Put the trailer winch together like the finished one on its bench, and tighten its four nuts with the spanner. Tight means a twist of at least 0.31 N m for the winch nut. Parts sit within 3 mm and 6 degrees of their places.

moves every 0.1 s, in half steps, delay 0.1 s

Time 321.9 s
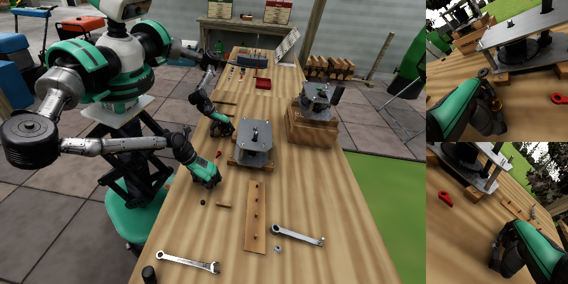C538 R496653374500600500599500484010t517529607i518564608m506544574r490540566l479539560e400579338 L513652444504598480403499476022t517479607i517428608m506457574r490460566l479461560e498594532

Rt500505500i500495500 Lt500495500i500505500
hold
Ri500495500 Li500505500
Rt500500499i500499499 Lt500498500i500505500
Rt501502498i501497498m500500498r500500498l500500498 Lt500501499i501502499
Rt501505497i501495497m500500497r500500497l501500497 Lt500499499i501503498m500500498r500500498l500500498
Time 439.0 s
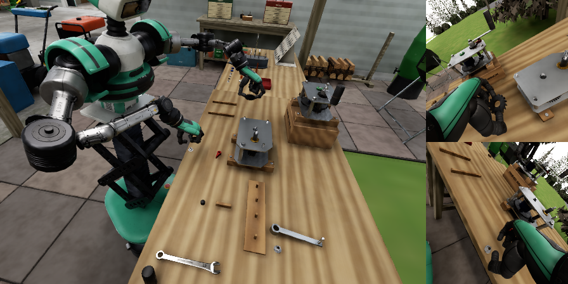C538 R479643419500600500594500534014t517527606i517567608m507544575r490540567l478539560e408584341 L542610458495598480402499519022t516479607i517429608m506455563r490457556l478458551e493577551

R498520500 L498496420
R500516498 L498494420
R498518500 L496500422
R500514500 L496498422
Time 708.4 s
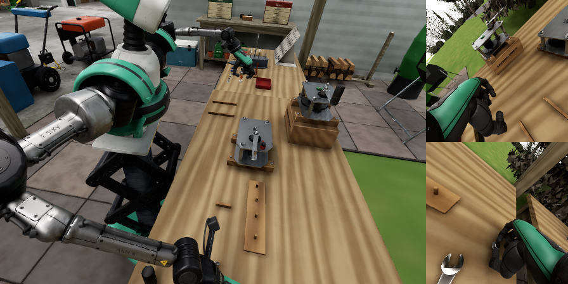C538 R514652283500600500595500468007t518531607i518562608m506545564r490542557l478541552e416563298 L540608515500600500407500536021t517478607i517428608m506456574r490460566l478461559e438566552

R500482500
R500482500t500501499i501497499m500500501r500500501
R500482500m500500502r500499502l500500501
R500486500m500499502l500500502
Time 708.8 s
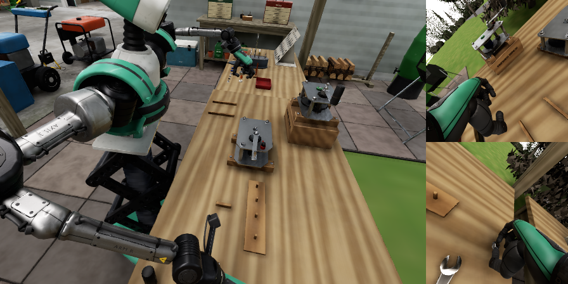C538 R514648283500600500595500468007t518531607i518562608m506545565r490542558l478541552e415562298 L540608515500600500407500536021t517478607i517428608m506456574r490460566l478461559e438566552

R500488500m500499502r500499502
R500490502
R500492502
R500496500
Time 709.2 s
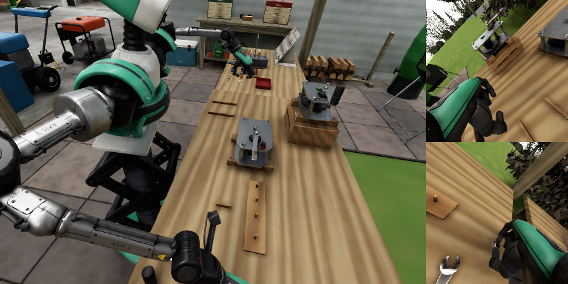C538 R514646283500600500595500468006t518531607i518562608m506544567r490541560l478541554e414562299 L540608515500600500407500536021t517478607i517428608m506456574r490460566l478461559e438566552

hold
hold
hold
R501496504
R502492511
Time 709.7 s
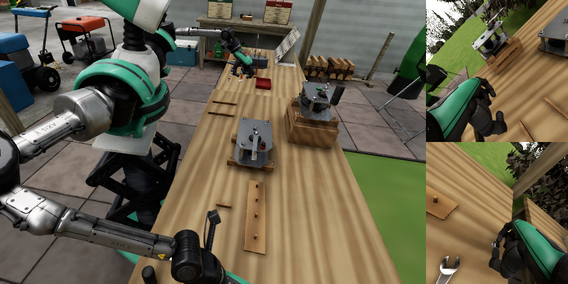C538 R514646283500600500595500468006t518531607i518562608m506544567r490541560l478541554e414562299 L540608515500600500407500536021t517478607i517428608m506456574r490460566l478461559e438566552

R505484519
R505480525500498500500
R510472536
R510466543500498500500
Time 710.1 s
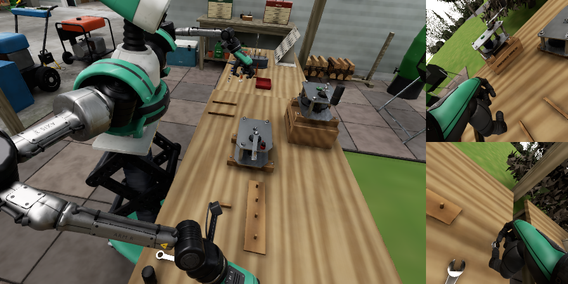C538 R515642287500600500595500469006t518531607i518562608m506544567r490541560l478541554e413562299 L540608515500600500407500536021t517478607i517428608m506456574r490460566l478461559e438566552

R511460549500498500500
R513458551502496500500
R513458551
R513460551500498500500
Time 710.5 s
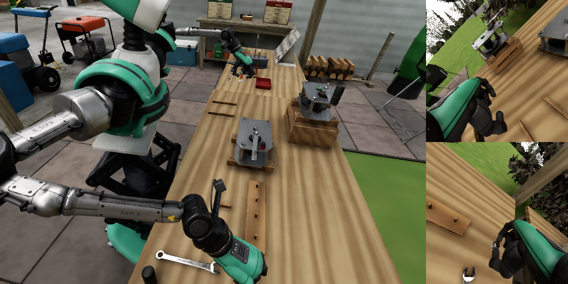C538 R517634297500600500596500471006t518531607i518562608m506544567r490541560l478541554e413561299 L540608515500600500407500536021t517478607i517428608m506456574r490460566l478461559e438566552

R511462551500498500500
R511462551500496500500
R511462553
R512462555500496500500l501500500
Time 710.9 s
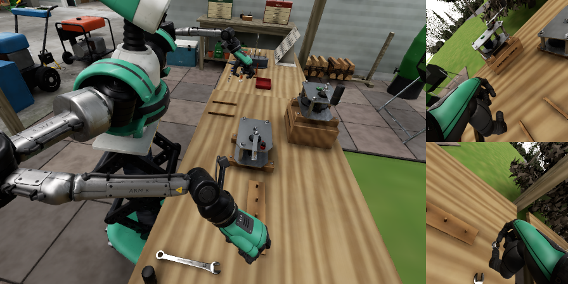C538 R519626308500600500596500472006t518531606i518562608m506544567r490541560l478541554e414561299 L540608515500600500407500536021t517478607i517428608m506456574r490460566l478461559e438566552

R512466555r500501499e520514491
R512470557502496500500t499503498i500495498m500501499
R512474559l500500499
R510482559500496502500r500500499
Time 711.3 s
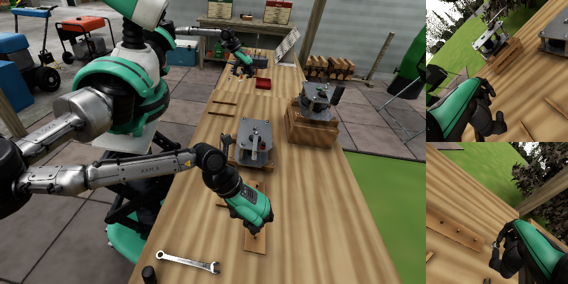C538 R522619319500600500597500475007t517531606i518562608m506544567r490542559l479541554e417563297 L540608515500600500407500536021t517478607i517428608m506456574r490460566l478461559e438565552

R511478561500496500500t500502499i501496498
R511478561500494500500m500499501r500500501l500500501
R511476563
R509476563500496500500
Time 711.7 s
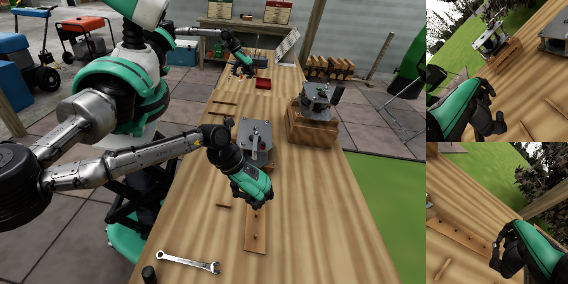C538 R524615332500600500597500478006t517531607i518562608m506544567r490542559l478541554e424564296 L540608515500600500407499536021t517478607i517428608m506456574r490460566l478461559e438565552

R509478563500496500500
R509478561500496500500
R511478561502496500500
R511476561502496500500
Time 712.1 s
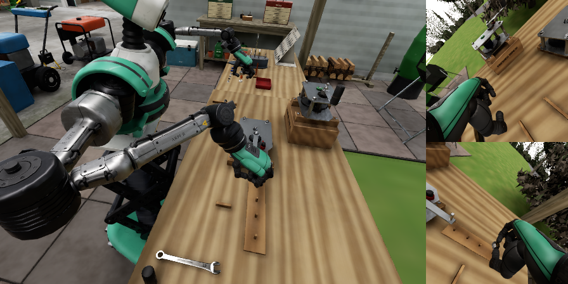C538 R526610345500600500598500480006t517531607i518562608m506544567r490542560l478541554e434567295 L540608515500600500407500536021t517478607i517428608m506456574r490460566l478461559e438565552

R509478563500496500500
R509478563500494500500
R511478561
R513480561500496500500
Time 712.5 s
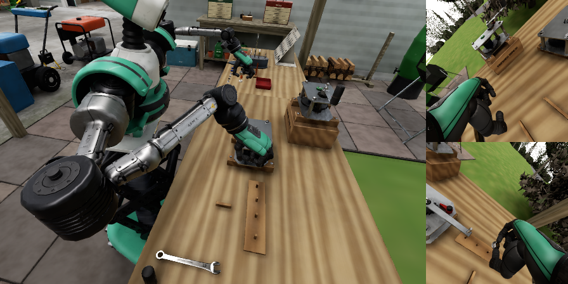C538 R528605359500600500599500484006t517531607i518562608m506544567r490542560l478541554e451570296 L540608515500600500407500536021t517478607i517428608m506456574r490460566l478461559e438565552

R513486561500496500500
R513490561500496500500
R515496562500496500500
R517500564
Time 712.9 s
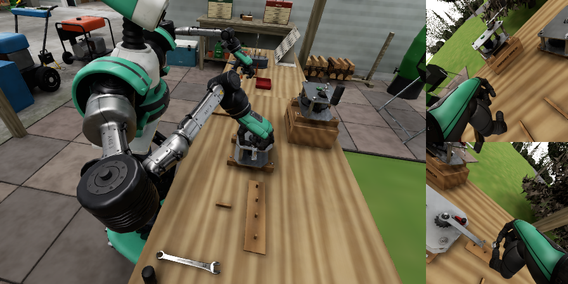C538 R531603372500600500599500486006t517531607i518562608m506544567r490542560l478541554e466572301 L540608515500600500407500536021t517478607i517428608m506456574r490460566l478461559e438565552

R517502564500496500500e569504535
R517502562
R517502562500498500500
R517500562500498500500
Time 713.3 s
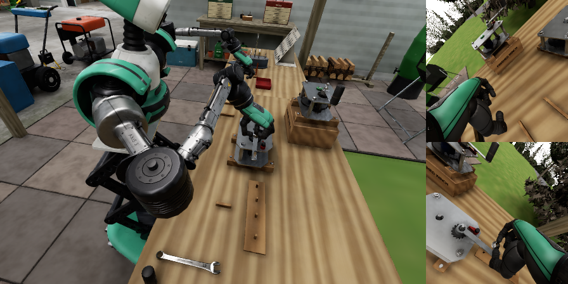C538 R535604385500600500599500488006t517531607i518562608m506544567r490542560l478541554e480573309 L540608515500600500407500536021t517478607i517428608m506456574r490460566l478461559e438566552

R517506562500496500500
R517510560
R516518556500498498500
R515524550
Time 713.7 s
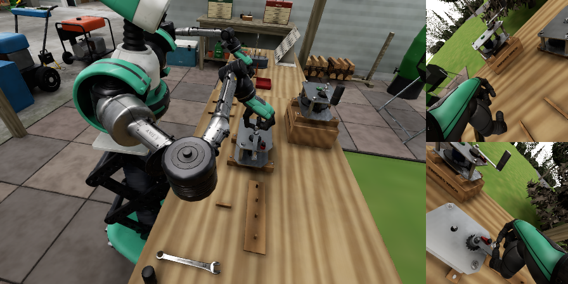C538 R538606397499600500599501490006t517531607i518562608m506544567r490542560l478541554e490575319 L540608515500600500407500536021t517478607i517428608m506456574r490460566l478461559e438566552

R514526537
R509524526
R506520513
R501514504
